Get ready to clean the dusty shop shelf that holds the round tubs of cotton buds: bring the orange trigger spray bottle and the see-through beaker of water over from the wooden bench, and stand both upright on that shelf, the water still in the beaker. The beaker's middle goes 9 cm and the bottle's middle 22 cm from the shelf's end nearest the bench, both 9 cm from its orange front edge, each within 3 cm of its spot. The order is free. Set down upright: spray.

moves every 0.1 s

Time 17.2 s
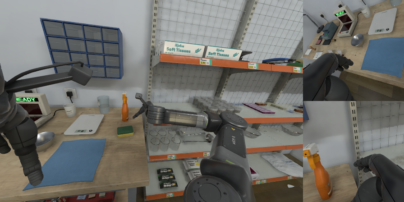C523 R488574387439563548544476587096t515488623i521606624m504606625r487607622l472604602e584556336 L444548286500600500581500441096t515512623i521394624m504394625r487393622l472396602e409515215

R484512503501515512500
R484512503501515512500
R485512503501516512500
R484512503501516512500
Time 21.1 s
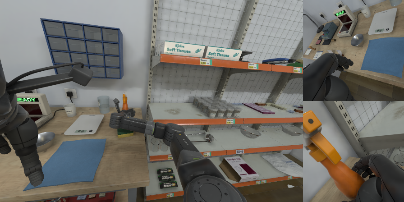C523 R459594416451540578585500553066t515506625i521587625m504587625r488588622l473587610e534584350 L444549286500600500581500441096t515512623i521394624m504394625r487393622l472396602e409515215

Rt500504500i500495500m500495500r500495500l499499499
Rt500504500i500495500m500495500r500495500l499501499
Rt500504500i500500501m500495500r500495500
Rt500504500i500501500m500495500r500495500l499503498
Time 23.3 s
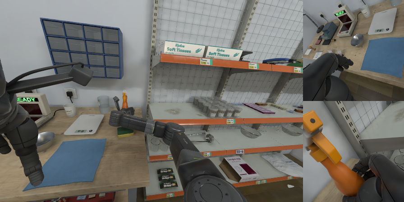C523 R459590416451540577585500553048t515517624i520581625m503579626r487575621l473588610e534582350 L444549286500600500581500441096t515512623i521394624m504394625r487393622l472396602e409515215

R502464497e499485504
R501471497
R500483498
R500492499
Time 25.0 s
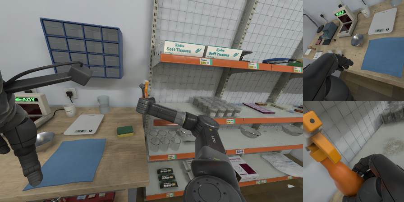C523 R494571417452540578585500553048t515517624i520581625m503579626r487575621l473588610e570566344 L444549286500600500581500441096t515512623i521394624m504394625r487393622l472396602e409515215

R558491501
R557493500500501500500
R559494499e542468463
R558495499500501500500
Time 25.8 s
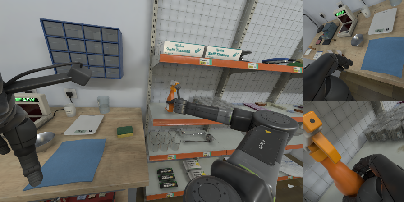C523 R542568419453540579586501551048t515517624i520581625m503579626r487575621l473588610e600544316 L444549286500600500581500441096t515512623i521394624m504394625r487393622l472396602e408516215

R552506500e519514473
R538510500e514516481
R524512499e508510488
R510507499e503503495
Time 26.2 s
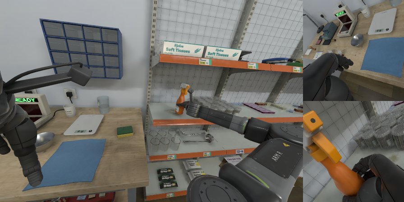C523 R561573420453539579586501550048t515517624i520581625m503579626r487575621l473588610e606549307 L444549286500600500581500441096t515512623i521394624m504394625r487393622l472396602e408516215

R503501499500501499500e500502500
Rt502528493m501488496e499501502
hold
hold
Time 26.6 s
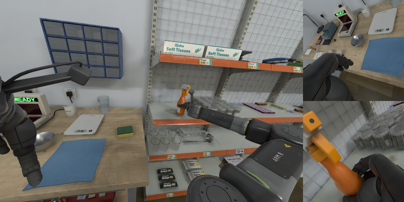C523 R563574420454540579587501550048t514517624i520581625m503579625r487575621l473588610e607549306 L444548286500600500581500441096t515512623i521394624m504394625r487393622l472396602e408515215

hold
R499497499
R498497499
hold
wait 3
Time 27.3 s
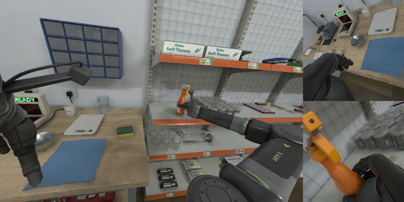C523 R562574420454540579587501550048t514517624i520581625m503579625r487575621l473588610e607549307 L444548286500600500581500441096t515512623i521394624m504394625r487393622l472396602e408515215

R499500499
R499502499e501508501
R500504499e501511501
R500503498e501510500
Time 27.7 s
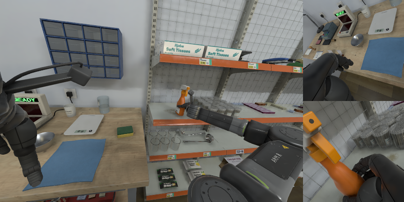C523 R562575420454540580587501550048t514517624i520581625m503579625r487575621l473588610e607552307 L444549286500600500581500441096t515512623i521394624m504394625r487393622l472396602e408515215

R499504498
R499503498
R499505499
R499497500
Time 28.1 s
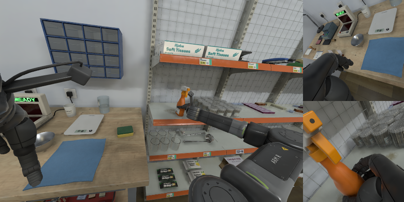C523 R562576420454539580587500550048t515517624i521581625m504579625r488575621l473588610e607553307 L444548286500600500581500441096t515512623i521394624m504394625r487393622l472396602e409515215

hold
hold
hold
hold
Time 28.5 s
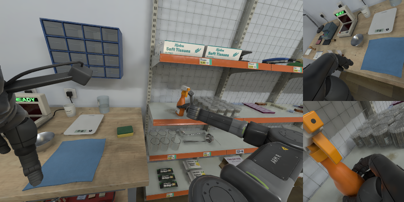C523 R562576420454540580587500550048t514517624i520581625m504579625r487575621l473588610e607553307 L444548286500600500581500441096t515512623i521394624m504394625r487393622l472396602e409515215

hold
R499499499t501516497i500492499m500494498r500498500
R499498499t500501500i500499500m500499500r500499500l500501500
Rt500499500i500501500m500501500r500501500
Rt500499500i500502500m500502500r500502500l500502499
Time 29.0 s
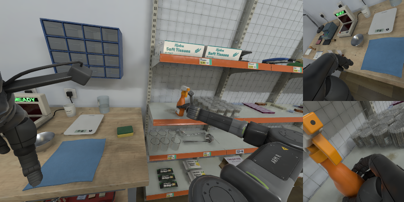C523 R562576420454540580587500550052t514514625i520582625m504580625r487576622l472589609e607553307 L444548286500600500581500441096t515512623i521394624m504394625r487393622l472396602e408515215

Rt501499500i500502500m500502500r500503500l500502499
Rt501498500i500503500m500503500r500503500l500503499
Rt501490500i500507500m500507500r500510500l500506498
Rt500486500i500512500m500512500r500514500l500510496
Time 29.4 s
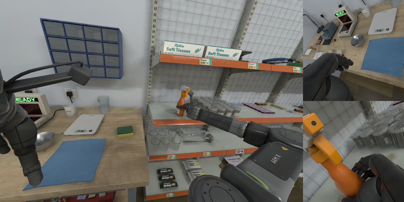C523 R562576420454540580587500550062t515509625i520587625m503585625r487583622l472594608e607553307 L444548286500600500581500441096t515512623i521394624m504394625r487393622l472396602e409515215

Rt500483500i500516500m500516500r500516500l500512494
Rt500484499i500514500m500517500r500517500l500508496
Rt501487498m501514499r500515500l500505497
Ri501505499m501508500
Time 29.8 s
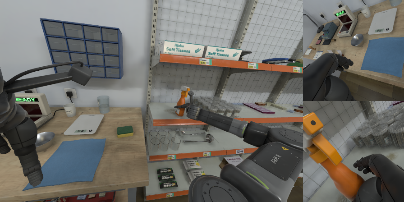C523 R562576420454540580587500550096t515490624i520603625m504605625r487604622l472603603e607553307 L444548286500600500581500441096t515512623i521394624m504394625r487393622l472396602e409515215

hold
Rm500501500r500502500
Rt500499500
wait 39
R506497489
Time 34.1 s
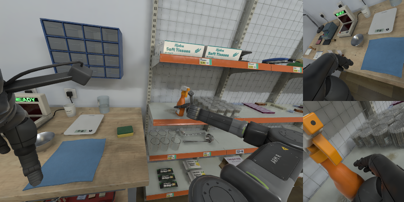C523 R562576420454540580587500550096t515487623i521606624m504607625r487607622l473602603e607553307 L444548286500600500581500441096t515512623i521394624m504394625r487393622l472396602e409515215

R512496477e511504476
R517494466e515509464
R516493460500499500500e515508458
R505494458500498500500e512511461
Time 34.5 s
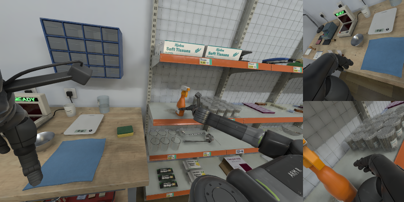C523 R569574408454540580587500550096t515488623i521606624m504607625r487607622l473602603e612555294 L444548286500600500581500441096t515512623i521394624m504394625r487393622l472396602e409515215

R489495459500497500500e507512471
R470497466500496500500
R456499473500494500500
R446500482500491500500
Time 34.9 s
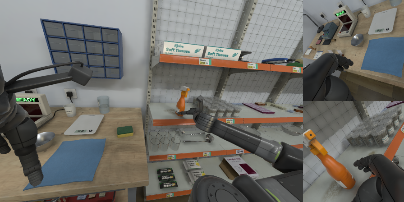C523 R559573393450539577584500554096t515488623i521606624m504607625r487607622l473602603e614559287 L444548286500600500581500441096t515512623i521394624m504394625r487393622l472396602e408515216

R442500489500490500500
R441500497500490500500
R441501502500491499500
R442503507500491499500
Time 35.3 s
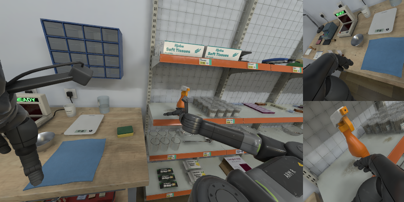C523 R536574391440540570576500565096t515488623i521606624m504607625r487607622l473602603e610559301 L444548286500600500581500441096t515512623i521394624m504394625r487393622l472396602e409515216

R443503510500491500500
R443503513500491500500
R444503514500491500500
R444503516500491500500
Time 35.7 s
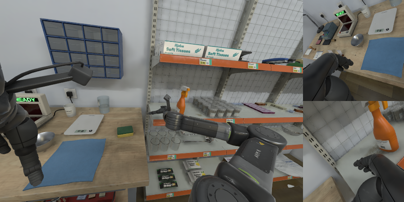C523 R512576395432540561567500574096t515488623i521606624m504607625r487607622l473602603e599559321 L444548286500600500581500441096t515512623i521394624m504394625r487393622l472396602e409515215

R446503518500492500500
R447503519500492500500
R447503519500492500500
R448502520500493500500
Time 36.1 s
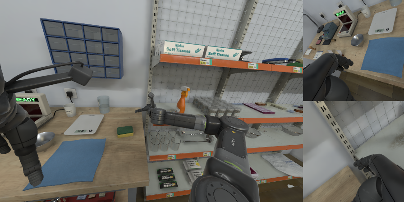C523 R492577402426540554559500581096t515488623i521606624m504607625r487607622l473602603e584560336 L444549286500600500581500441096t515512623i521394624m504394625r487393622l472396602e409515215

R448502521501493500500
R447503523501493500500
R447504525500493500500
R448503525500493500500
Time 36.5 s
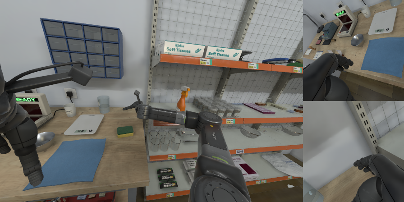C523 R467579413420540545549500587096t515488623i521606624m504607625r487607622l473602603e566562346 L444549286500600500581500441096t515512623i521394624m504394625r487393622l472396602e409515215

R448502525500493500500e453504516
R451502524500493500500e456501512
R453501524501493500500e456501509
R463501520501495500500e464502505
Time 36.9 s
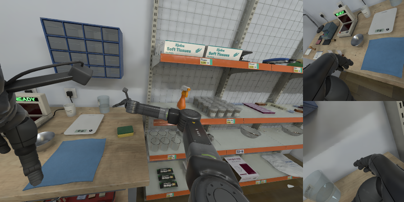C523 R446581423416541536539500592096t515488623i521606624m504607625r487607622l473602603e547563352 L444548286500600500581500441096t515512623i521394624m504394625r487393622l472396602e409515215

R474500514500496501500e472502503
R488499507e484501502
R497498502
hold
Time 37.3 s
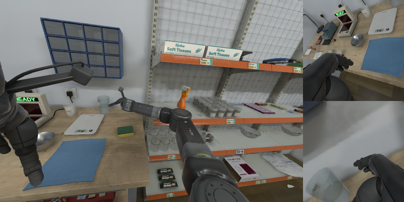C523 R438582427414540532535501594096t515488623i521606624m504607625r487607622l473602603e540564352 L444549286500600500581500441096t515512623i521394624m504394625r487393622l472396602e409515215

hold
R501498499
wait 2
R502499499
hold
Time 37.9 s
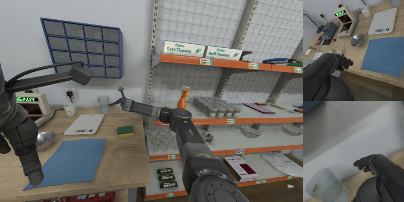C523 R439582427414540533536501593096t515488623i521606624m504607625r487607622l473602603e540564352 L444548286500600500581500441096t515512623i521394624m504394625r487393622l472396602e409515215

hold
hold
R489502503501501501500
R477506509502503503500
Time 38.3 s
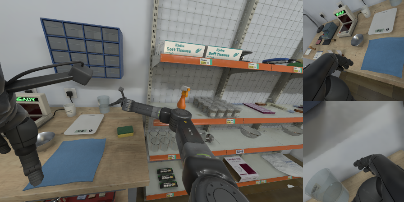C523 R437582428414539533536500593096t515488623i521606624m504607625r487607622l473602603e538564353 L444548286500600500581500441096t515512623i521394624m504394625r487393622l472396602e409515215

R468510513503504505500
R465512515503504506500
R467510514502503505500e453510493
R470508512502503503500e452506490
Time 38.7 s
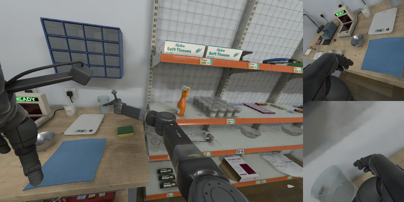C523 R424587434413532538540500592096t515488623i521606624m504607625r487607622l473602603e520569351 L444548286500600500581500441096t515512623i521394624m504394625r487393622l472396602e410515215

R474505511e454503487
R476504510
R479503509
R483502507
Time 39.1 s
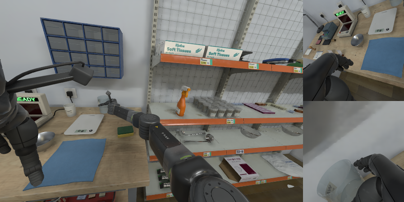C523 R413590439414531540542499591096t515488623i521606624m504607625r487607622l473602603e501571345 L444548286500600500581500441096t515512623i521394624m504394625r487393622l472396602e410515215

R491499503
hold
R502497498
Rt500507501i500498501m500497500r500497500l499497502
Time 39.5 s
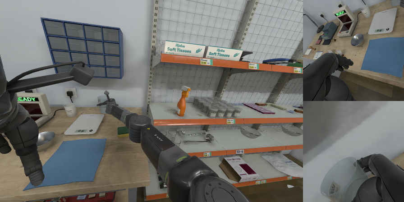C523 R411590441414531540542499591096t515488623i521606624m504607625r487607622l473602603e494570341 L444548286500600500581500441096t515512623i521394624m504394625r487393622l472396602e410515216

Rt500509501i500495501m500495500r500495500l499495503
Rt500509501m500494500
Rt500507500i500494500m500494500r500496500l500496502
Rt500506500i500495500m500494500r500496500l501497502
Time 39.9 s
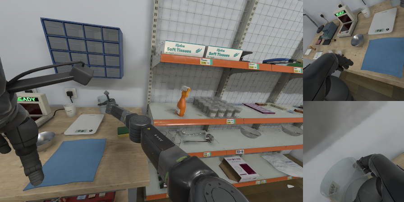C523 R411590441414531540542499591089t515497624i521600625m504600625r487602622l472597606e494570341 L444548286500600500581500441096t515512623i521394624m504394625r487393622l472396602e410515215

Rt500501500i500495500m500494500r500496500l501497501
Ri500499500m500495500r500496500l500497501
R501498498t500504500i500498500m500499500r500494500
Rt500515501i500495501m500499500r500493500
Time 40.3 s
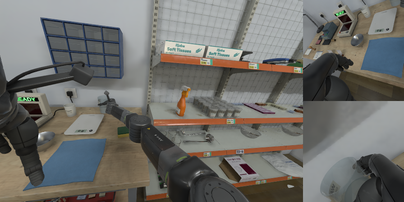C523 R411591441414531540542499591084t515497624i521597625m504596625r487596622l472593608e493570341 L444548286500600500581500441096t515512623i521394624m504394625r487393622l472396602e410515215

Rt500523500i499491501m500497500
Rt501527500i499487502m500494501r500498500
Rr501497500
Ri500486501m500493500
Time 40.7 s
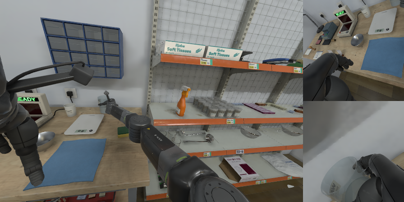C523 R411590441414531540542499591081t515501624i521596625m504596625r487594622l472593608e493570341 L444548286500600500581500441096t515512623i521394624m504394625r487393622l472396602e410515215

Ri500486501
Rt501526499
Ri500487501
hold
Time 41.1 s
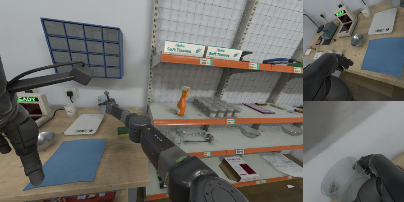C523 R411591441414531540542499591081t515500624i521596625m504596625r488594622l472593608e493570341 L444548286500600500581500441096t515512623i521394624m504394625r487393622l472396602e410515215

hold
hold
hold
R501497498
R501492497
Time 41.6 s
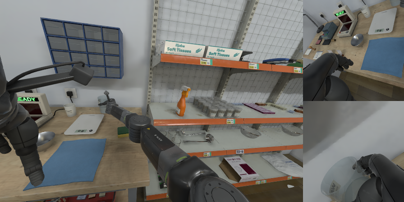C523 R411590441414531540542499591081t515500624i521596625m504596625r488594622l472593608e493570341 L444548286500600500581500441096t515512623i521394624m504394625r487393622l472396602e410515215

R502486497
R504478495500500501500
R507473493
R509472493
